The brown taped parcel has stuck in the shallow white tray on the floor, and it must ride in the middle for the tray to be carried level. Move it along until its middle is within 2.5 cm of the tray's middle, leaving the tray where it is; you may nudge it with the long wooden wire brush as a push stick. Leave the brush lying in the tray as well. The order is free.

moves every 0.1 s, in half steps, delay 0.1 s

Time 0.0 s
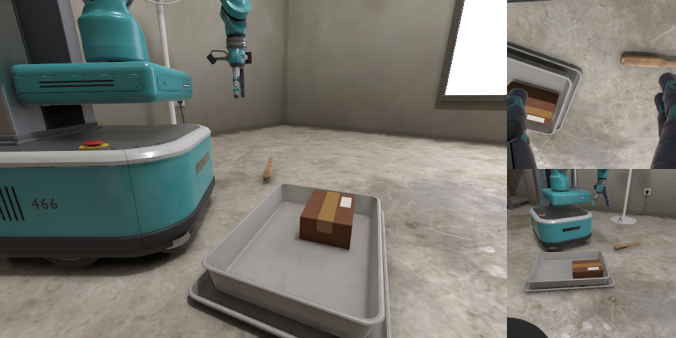C518 R487501446500600500504500600106t500437622i510562623m490562623e460387427

hold
R500506500
R500520500e502520500
R500536500e500536500
R500544500e498544500
R500540500e498542498
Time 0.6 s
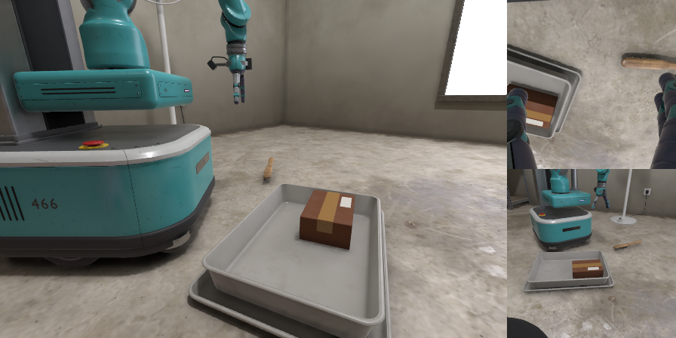C518 R487506446500600500504500600106t500437622i510562623m490562623e460391428

R500528500e496530497
hold
hold
hold
hold
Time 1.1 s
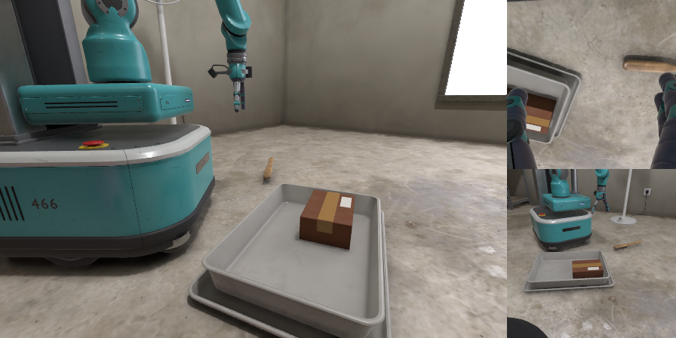C518 R487510446500600500504500600106t500437622i510562623m490562623e460397427

hold
R501502504500498500500t500506500i500494500m500494500
R504506511500496498500t500512500i500488500m500488500
R510512522500492498500t500511500i500489500m500489500
R516518532501486496500t500509499i500490499m500490499
R520526543501482494500t500507499i500490499m500490499
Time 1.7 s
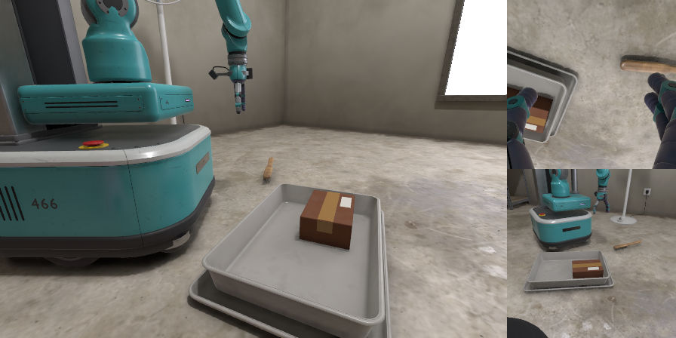C518 R488512448501600500501500600090t500447623i510552624m490552624e461398429

R526530556503478494500t500506500i500489500m500489500
R530536567503472493500t500506500i500488500m500488500
R533538573504468491500t500506500i500495500m500495500
R535540572504466491500t500508500i500495500m500495500
R537542570504464489500t500508500
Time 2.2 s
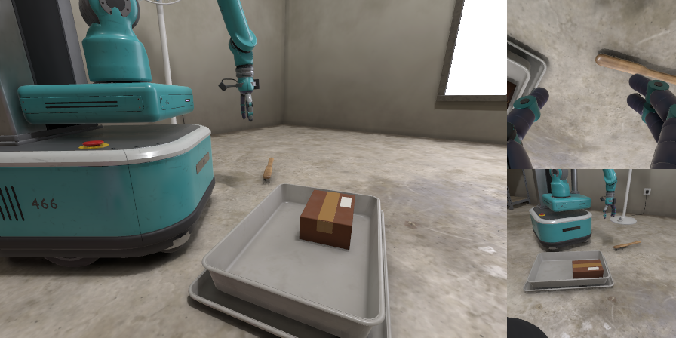C518 R495520462506600502479499598066t500457622i510537623m490537623e465407439

R534544568504462489500t500502500i500494500m500494500
R532546565504462489500t500499500i500499500m500499500
R529546561504464489500t500502500
R528546556504464489500i500498500m500498500
R528546554504464489500t500512499i500491499m500491499
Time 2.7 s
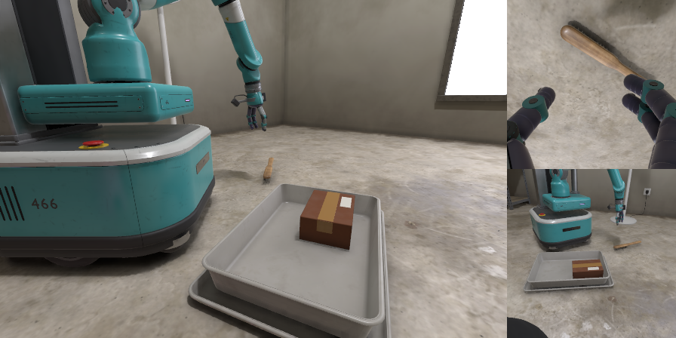C518 R504532481514599508447500585057t500462622i510534623m490534623e469425450

R527546552504462489500t500502500i500501500m500501500
R525544548504462489500i500503500m500503500
R522544543504462491500
R519544538504464491500
R516544534506464489500
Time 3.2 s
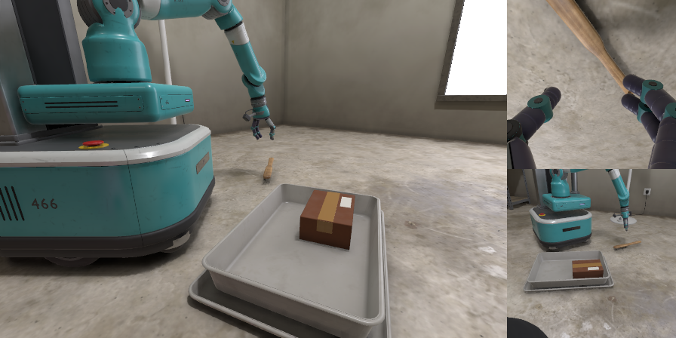C518 R510543492518597515424504565053t500466622i510533623m490533623e471437454

R515542529506464489500
R515542525504464489500
R512540521504464489500
R507536518504466491500
R504530513504470491500
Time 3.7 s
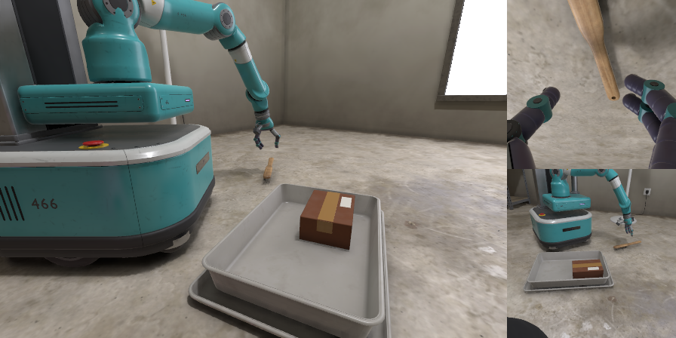C518 R514554500520595525408510538054t500465622i510534623m490534623e473450455

R502524509503474493500
R501520504501480494500
R501516504501484496500
R502512502501488496500
R502508500
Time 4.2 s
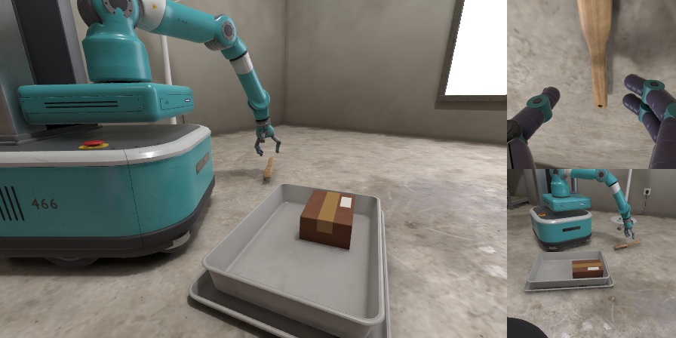C518 R515560502520593530403515518054t500465622i510534623m490534623e474457455

R502504500
R500500500502498500500
R500500500
R500500500500500500500
hold
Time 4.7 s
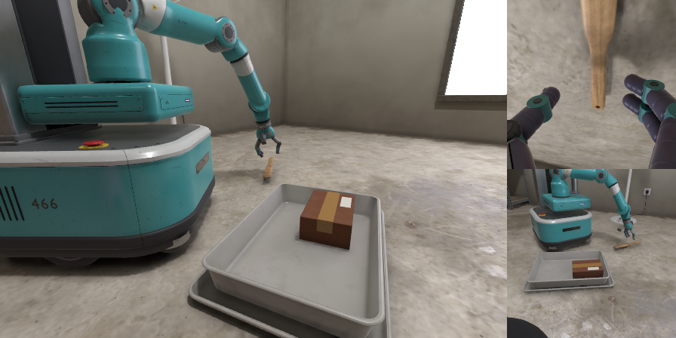C518 R515561502520593532402516514054t500465622i510534623m490534623e474458454

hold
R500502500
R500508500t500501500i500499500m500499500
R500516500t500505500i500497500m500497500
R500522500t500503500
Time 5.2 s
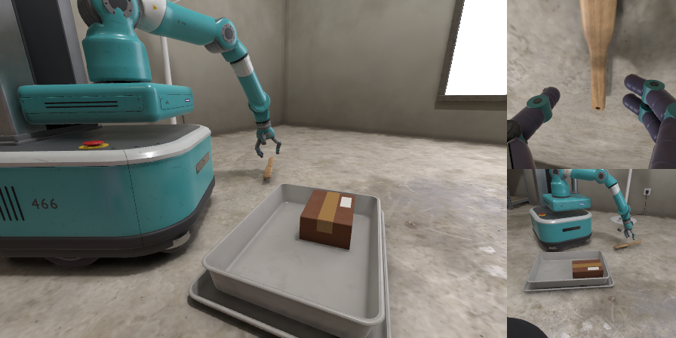C518 R515562502520593532402516515054t500465622i510534623m490534623e474459454

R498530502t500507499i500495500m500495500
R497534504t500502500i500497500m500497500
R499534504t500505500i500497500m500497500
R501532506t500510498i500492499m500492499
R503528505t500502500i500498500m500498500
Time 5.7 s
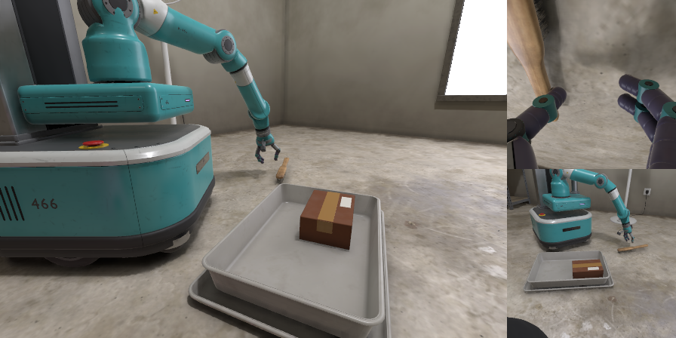C518 R515569503519593531402516515043t500472622i510529623m490529623e473467454

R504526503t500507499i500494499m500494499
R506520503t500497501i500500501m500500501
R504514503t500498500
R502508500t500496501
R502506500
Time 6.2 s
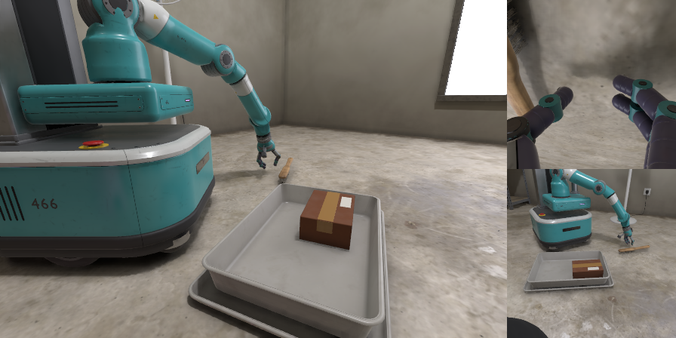C518 R516575504519593531402516515034t500476622i510525623m490525623e471476453

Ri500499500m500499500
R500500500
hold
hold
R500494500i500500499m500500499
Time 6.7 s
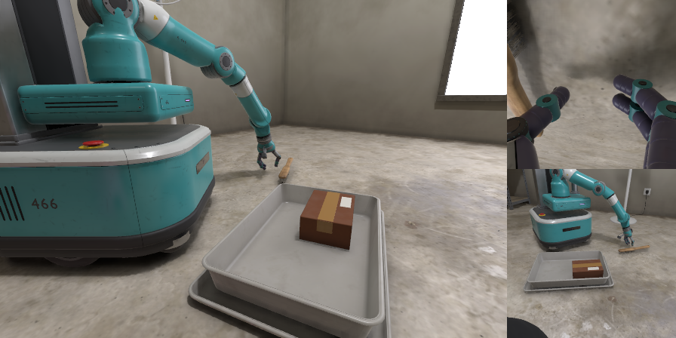C518 R516576504520593532402516515036t500474622i510525624m490525624e471478452

R500488498t500499500i500501500m500501500
R503478496500502500500
R503472493500504500500t500498500i500503500m500503500
R507464485500504500500t500498500
R512462478500504500500t500497500i500504500m500504500
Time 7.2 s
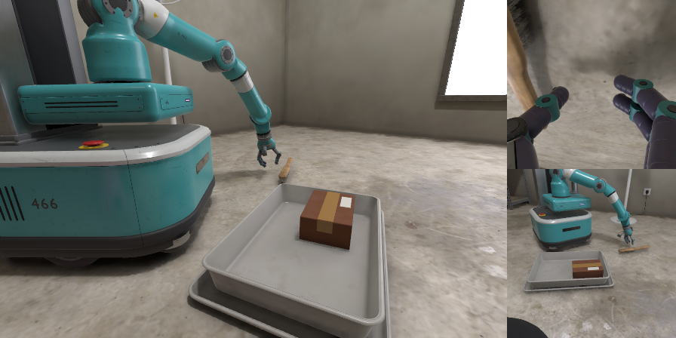C518 R516571503520593531403516516039t500473622i510526623m490526623e473469453

R519464475500504500500
R526470472500506500500t500496500i500504500m500504500
R529478467500506500500
R530484463500506502500t500496500i500503500m500503500
R531492463498506502500
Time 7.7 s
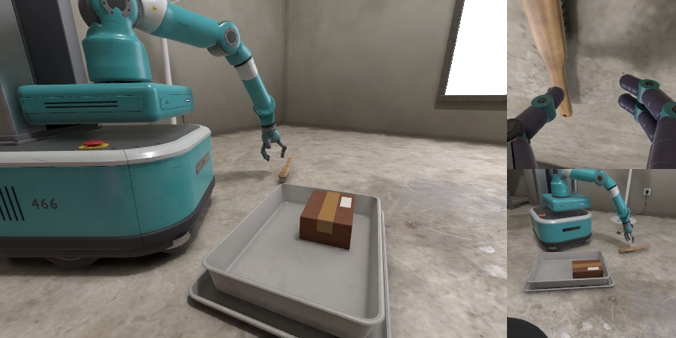C518 R521564497522593531403516520047t500469622i510530623m490530623e477461451

R531500465498506500500t500497500i500503500m500503500
R528508471500506500500i500503500m500503500
R525510478t500497500i500503500m500503500
R517512487500504500500t500498500
R512514492i500502500m500502500
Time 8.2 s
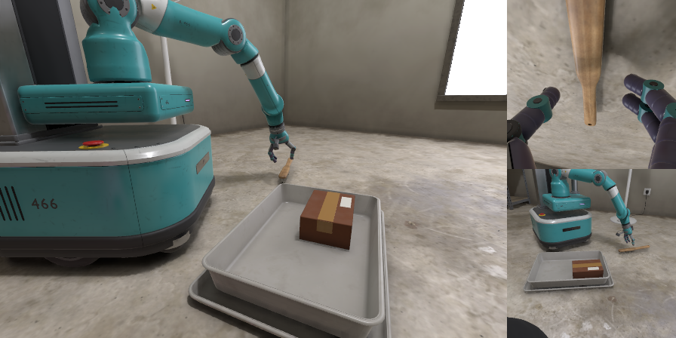C518 R529564489522593530404515525054t500465622i510534623m490534623e481462446

R507512495500504500500t500499500
R503508496
hold
hold
hold
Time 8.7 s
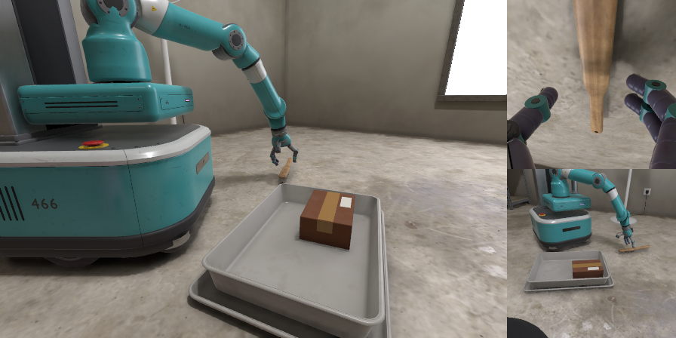C518 R530567487523593529405515527058t500464622i510536623m490536623e481465445

R500504502
R500510502
R500518500t500505500i500497500m500497500
R502522498t500503500
R502526498t500505500i500496500m500496500
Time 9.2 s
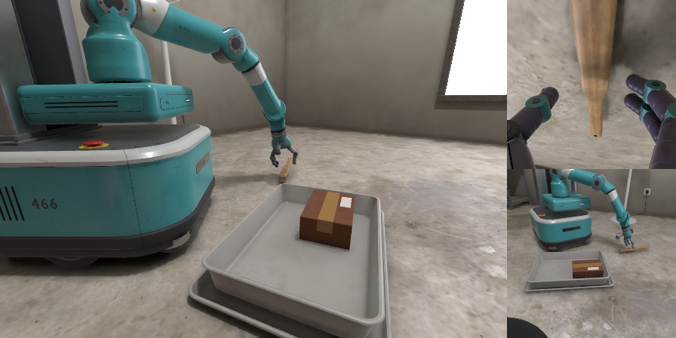C518 R530569487523593529405515527055t500465622i510535623m490535623e481467445

R504524501t500512498i500490499m500490499
R504522503t500503500i500498500m500498500
R505520505t500507499i500494499m500494499
R504514503t500496500i500501500m500501500
R504508501t500496500
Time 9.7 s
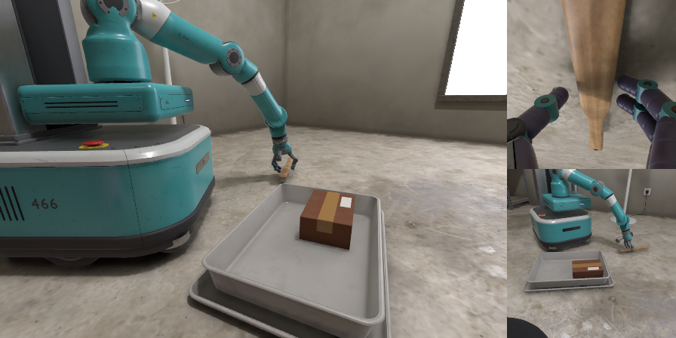C518 R531575488523593529405515527039t500474622i510528623m490528623e479476443

hold
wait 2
Ri500501500m500501500
Rt500504500i500496500m500496500
Ri500495500m500495500
Rt500505500
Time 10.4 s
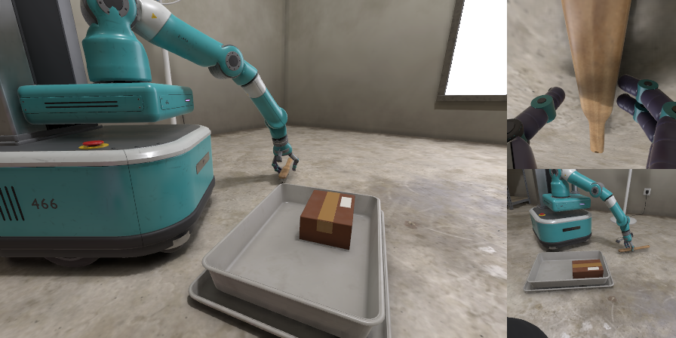C518 R532575488523593529405515527040t500472622i510527623m490527623e479479443

Rt500504500i500495500m500495500
Rt500504500i500495500m500495500
Rt500504500
Rt500504500i500495500m500495500
Rt500504500i500495500m500495500
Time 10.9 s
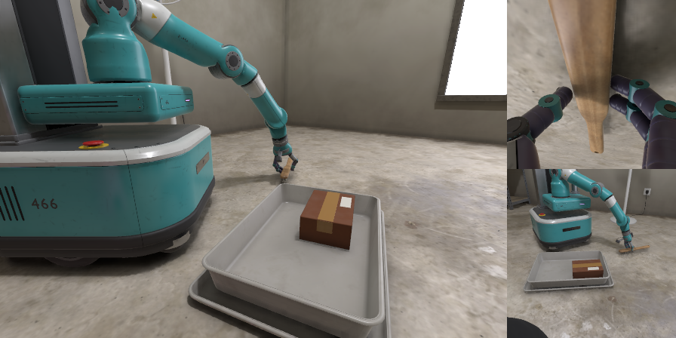C518 R532575488523593529405515527028t500478622i510521623m490520623e479479443

Rt500502500i500498500m500501500
Rt500508497i500495498m500494498
Rt500517494i500488496m500487496
Rt500523490i500482493m500482493
hold
Rt500522491i500482494m500482494
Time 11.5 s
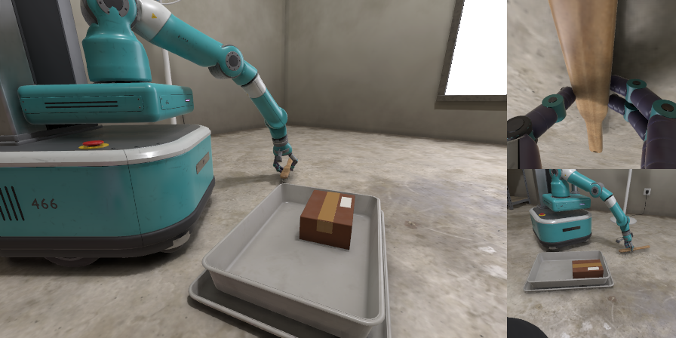C518 R532576488523593529405515527025t500480621i510519623m490519623e479479443

hold
Rm500482494
hold
hold
R500496500
R498492500
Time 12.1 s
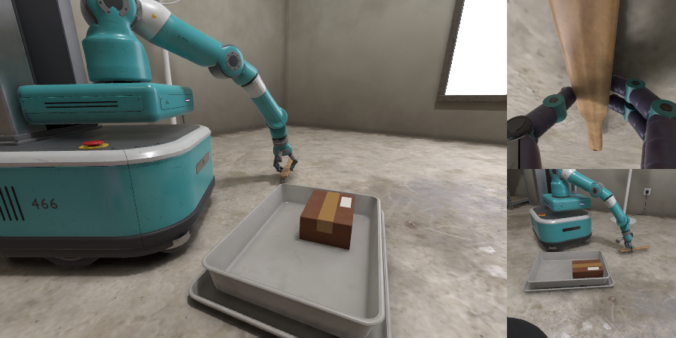C518 R532575488523593529405515527024t500480621i510519623m490519623e479479443

R498488498500502500500
R501482496500506500500
R501472494500512500500
R499462494500516502500
R497456493499522504500
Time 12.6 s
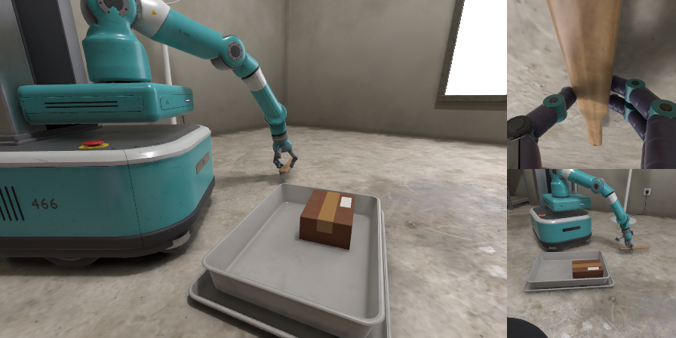C518 R532571487525593528407515532024t500481621i510519623m490519623e480472444

R498454491497530504500
R498454487497534504500
R499454485497536506500
R501456484498536508500
R503458482498538508500
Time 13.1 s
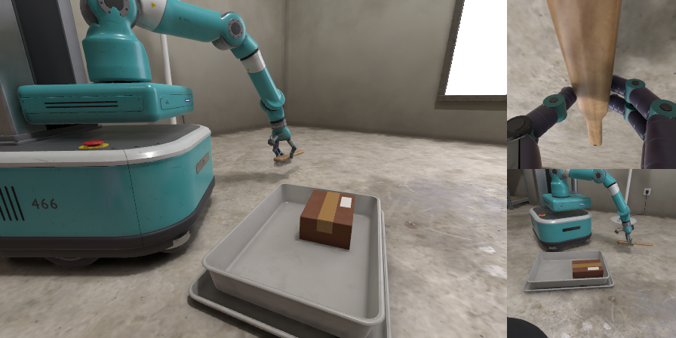C518 R531559484528594519418513556024t500481621i510519623m490519623e481458447

R504460480498538508500
R504462480498536508500
R506464479498536508500
R508468477498538510500
R508468477500538510500
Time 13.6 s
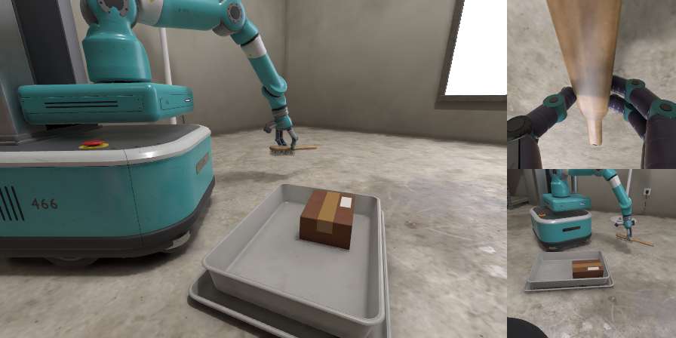C518 R532549478525596508443508582024t500481621i510519623m490519623e481447446

R510468478500538510500
R509470475500538510500
R509472473502538511500
R511472474504538511500
R511476474504536511500
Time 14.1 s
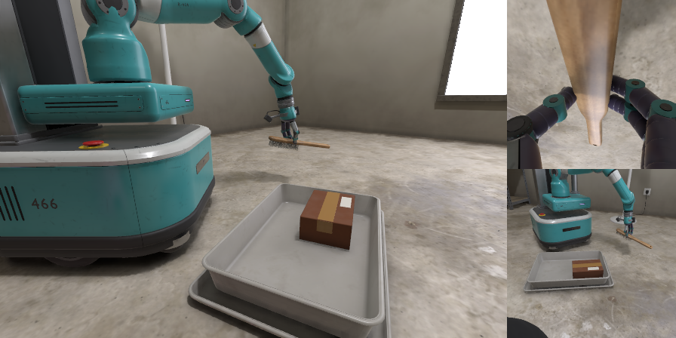C518 R534542472519598503470503595024t500481621i510519623m490519623e482443443

R513478474504536511500
R514478470504538511500
R516478470504538509500
R516480468506538509500
R515482466506538509500
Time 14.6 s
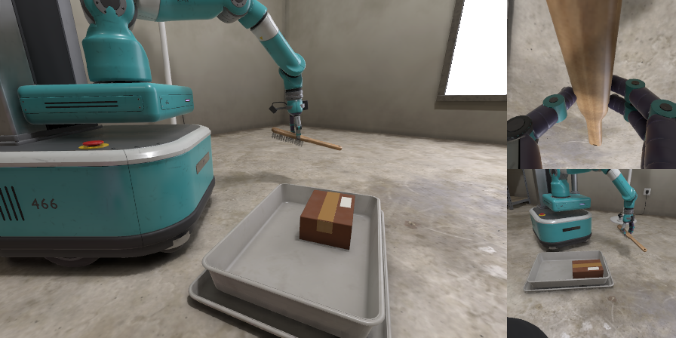C518 R538537465511599502503497600024t500481621i510519623m490519623e485441438

R515482464508540510500
R515484464508540510500
R517486467508538510500
R517488467508538510500
R519488467511538508500
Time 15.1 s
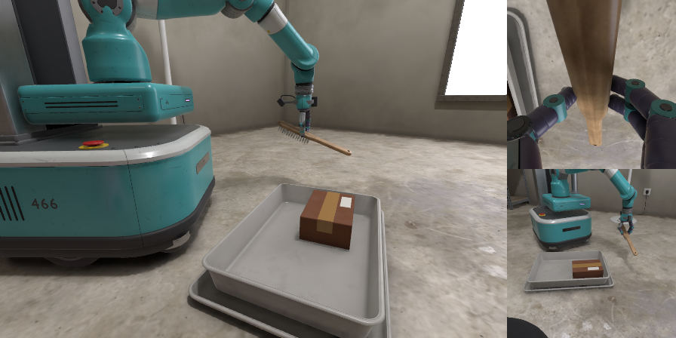C518 R542533456504600507537492592024t500481621i510519623m490519623e488440431

R517488467511538508500
R518488469511538508500
R518488469511540506500
R519490467511540506500t500521491i500482493m500481493
R518490469511538506500
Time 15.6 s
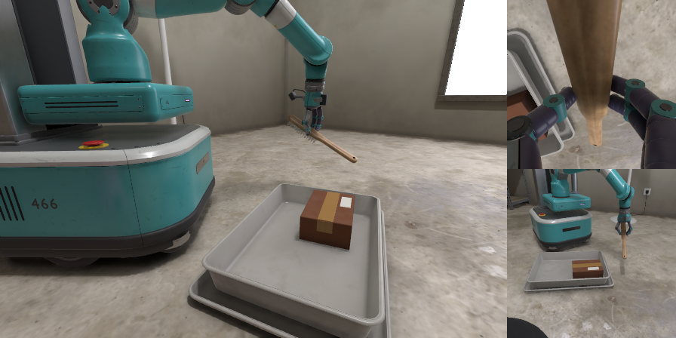C518 R546530448501599516567487573024t500481621i510518623m490519623e491440423

R520492469511538506500
R522492470513538507500
R523494468513538505500
R522494470513538505500
R522494470513538505500
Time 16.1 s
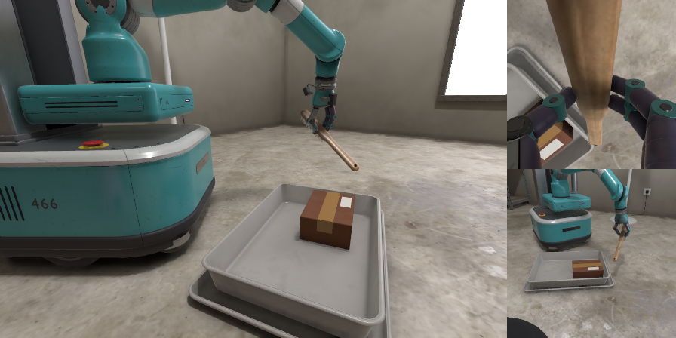C518 R551528440503596526588485544024t500481621i510518623m490519623e493441416

R522494472513538505500
R522496472513536505500
R524496472513536505500
R525494474514536503500
R527494477514536503500
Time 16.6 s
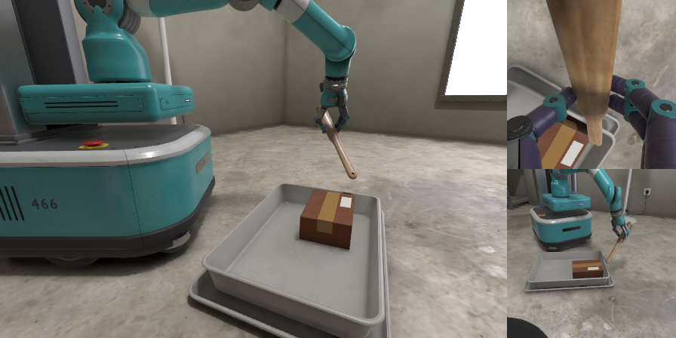C518 R557527433509593536598486511024t500481621i510518623m490519623e494443408

R527496479514536503500
R527500479514534503500
R527500479514534503500
R526498481516534501500
R526496483516532499500
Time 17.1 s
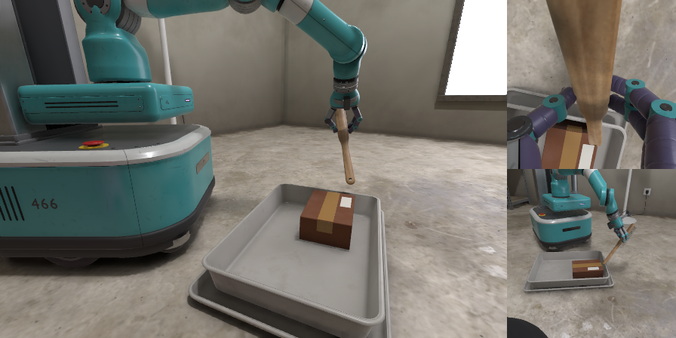C518 R564526427519588543597489479024t500481621i510518623m490519623e495445403

R524498482516532499500
R525498486516532499500
R522498490515530499500
R522498492515526497500
R517496495513522496500
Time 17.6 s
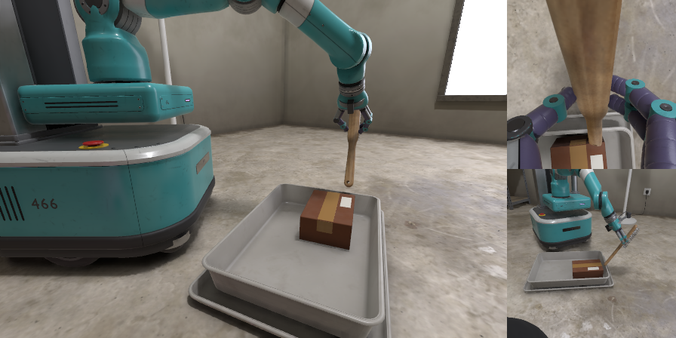C518 R571526424532582547587494452024t500481621i510518623m490519623e495447399

R513498496509518498500
R509498498506512499500
R506498499504506499500
hold
hold
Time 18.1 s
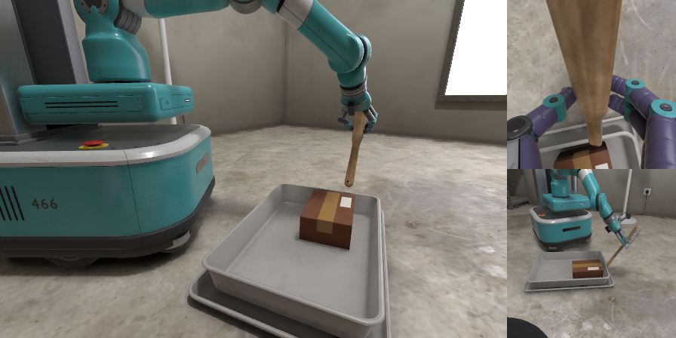C518 R573525423539578549581496442024t500481621i510518623m490519623e495447398

R500500500
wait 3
R498500498
R496502497
R495504495
R493506495
R493506493
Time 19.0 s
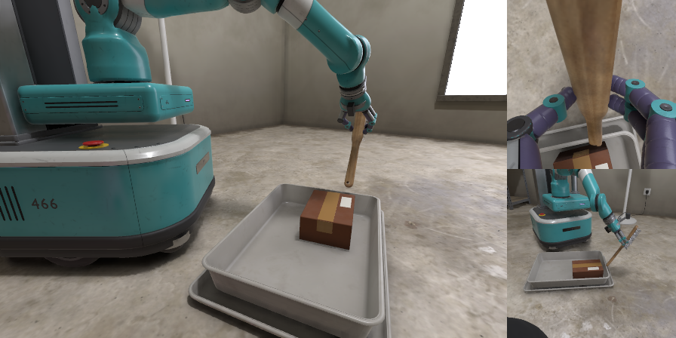C518 R573526423539578549581496442024t500481621i510518623m490519623e495446398

R493506493
R493508495
R493508495
R495508495
R495508495
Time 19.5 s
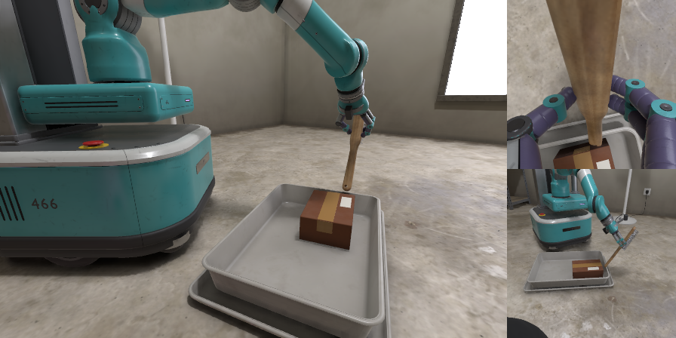C518 R571528421539578549581496442024t500481621i510518623m490519623e495446397

R496510497
R497510495
R497512495
R497512495498502500500
R498512498
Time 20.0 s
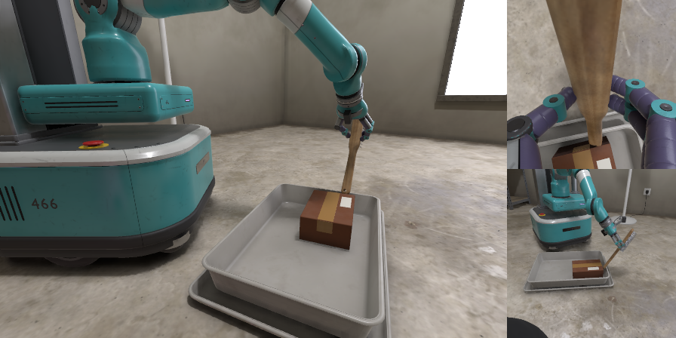C518 R570531420539578549581496442024t500481621i510518623m490519623e495447396

R498510500498502502500
R498512500495502503500
R498512500495504503500
R500512502496504501500
R500514502493504503500
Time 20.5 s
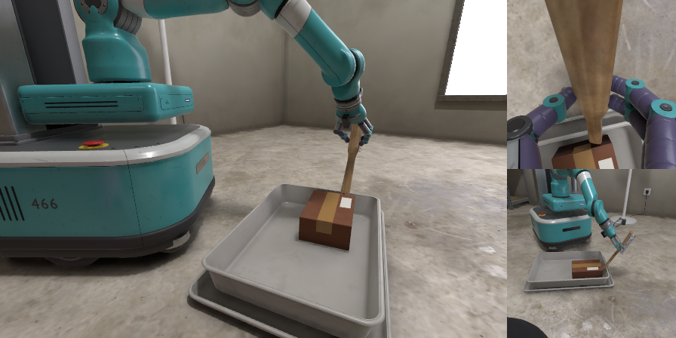C518 R570533420539580546580495440024t500481621i510518623m490519623e495448397

R500514502493506503500
R502510500493506503500
R502510500491506504500
R502512500491504504500
R502510500491506502500
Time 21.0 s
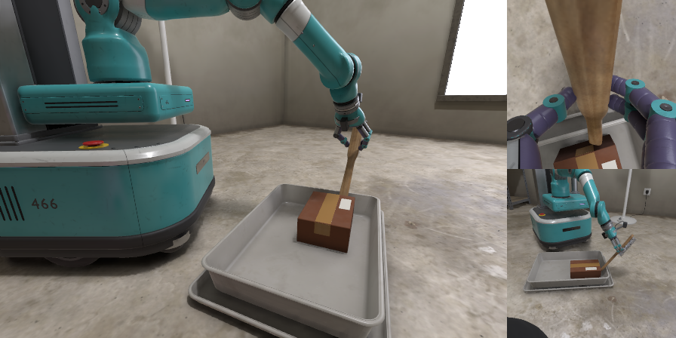C518 R570537420538584538577494437024t500481621i510518623m490519623e495450400

R500510498491506504500
R500510498491506504500
R500510498491506502500
R500508498493504503500
R500506498495504503500
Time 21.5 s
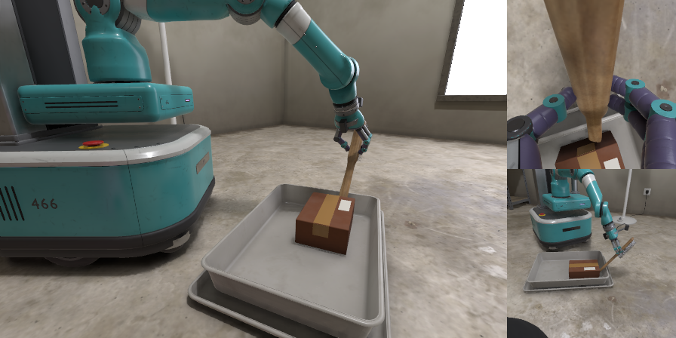C518 R570540419538588530574491433024t500481621i510518623m490519623e496452402

R500504498
R500500500498502502500
hold
hold
hold
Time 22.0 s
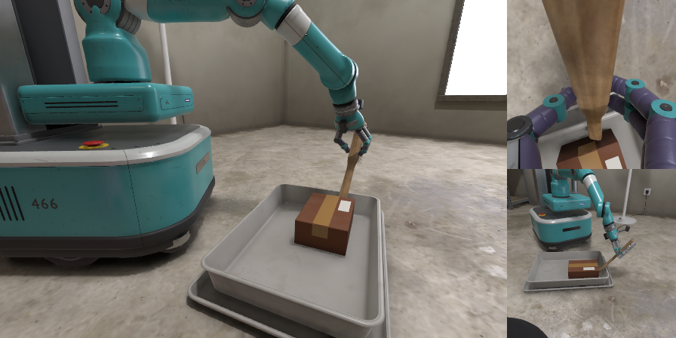C518 R570541419537589528573491432024t500481621i510518623m490519623e496452403

R498500500
R498502500498500500500
R498502498498500502500
R498500498498500502500
R496502497498502502500
R495504495496502501500
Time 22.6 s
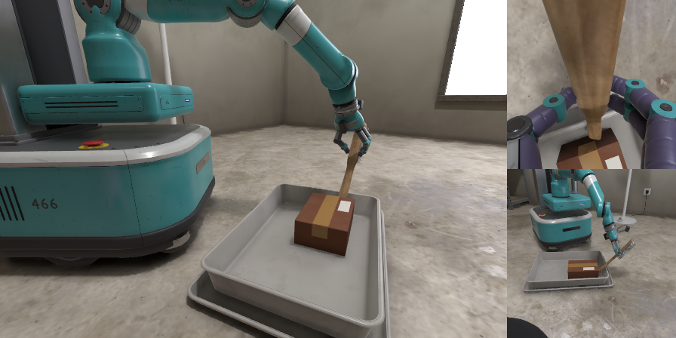C518 R570541419536589527573491432024t500481621i510518623m490519623e496452403

R497504495495502503500
R497504493495502503500
R497504495495502503500
R497504495495502503500
R497502495
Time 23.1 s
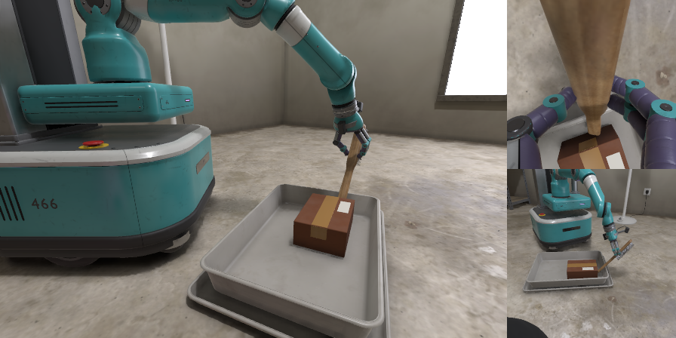C518 R569542418535591523572490431023t500481621i510518623m490519623e496453403

R497502495496502501500t500520492i500482492
R497502495495502503500
R495502495495502503500
R495504495
R495504495496500501500
